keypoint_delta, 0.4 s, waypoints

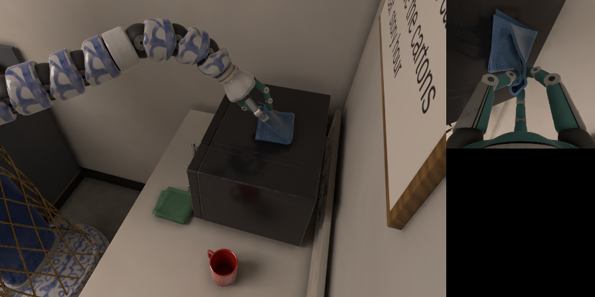R 110 586 693, 67 74 -7, 68 -64 -36, 24, tips 0 -9 147, 13 7 149, -32 19 146. Camera 946, -1 73 68, 100 1 0

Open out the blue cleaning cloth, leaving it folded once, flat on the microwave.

R536391431560442497523457496t500502499i492496497m500500500
